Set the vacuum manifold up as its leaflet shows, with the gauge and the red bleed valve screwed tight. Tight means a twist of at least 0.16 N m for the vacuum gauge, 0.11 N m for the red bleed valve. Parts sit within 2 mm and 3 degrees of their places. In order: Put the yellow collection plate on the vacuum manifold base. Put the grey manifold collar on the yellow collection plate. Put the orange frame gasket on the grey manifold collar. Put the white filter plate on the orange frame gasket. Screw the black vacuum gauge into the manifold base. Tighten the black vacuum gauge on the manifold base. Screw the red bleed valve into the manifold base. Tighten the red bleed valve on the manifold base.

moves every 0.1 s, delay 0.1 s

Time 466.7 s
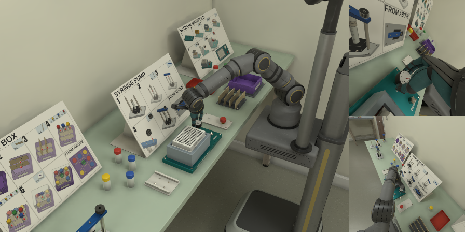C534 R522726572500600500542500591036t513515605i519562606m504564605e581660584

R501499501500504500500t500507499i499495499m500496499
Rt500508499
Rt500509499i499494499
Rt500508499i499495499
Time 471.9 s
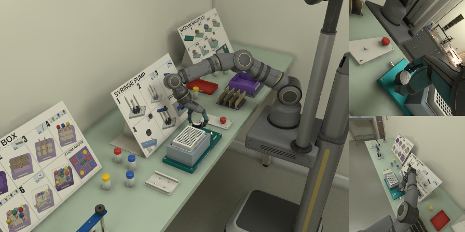C534 R523726573500600500593500464044t513511605i518568606m503566606e570671608

Rt499504500i500495500m500500499
Rt500504500i500494500
Rt500500499i500498499m500498499
Rt501508498i500493498m500494499
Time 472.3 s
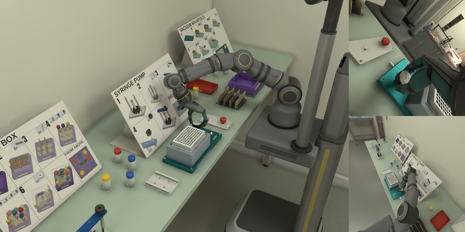C534 R523726573500600500593500464038t513514605i518564606m503565605e570671608

R501500501500509500500t501516497i500488498m500491499
R501499501500529500500t501519496i499487497
R501499500500549500500t501519496i499487497m501492498
R501499500500563500500t502522495i499486497m501491498
R501499500500569500500t502524494i499484496m501491497
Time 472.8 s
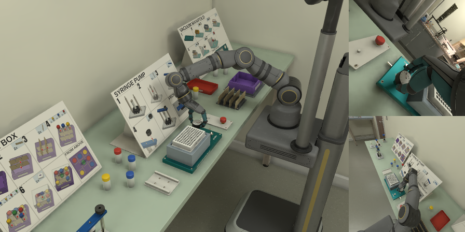C534 R523726572500600500583500445035t513515604i518562605m503563605e572668612

R501499500500570500500i499485496
R501499500499571500500e552455502
R501499499499571500500
R500499500499572500500
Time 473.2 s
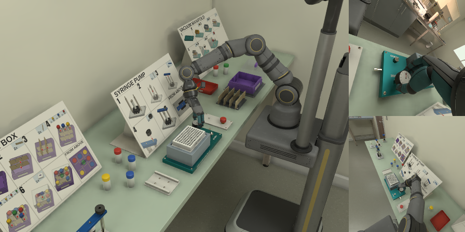C534 R524726572500600501535501406035t513515604i518561605m504563605e585655618

R500499500500571500500
R500499500500570500500
R500500501500569500500
R500500501500565500500
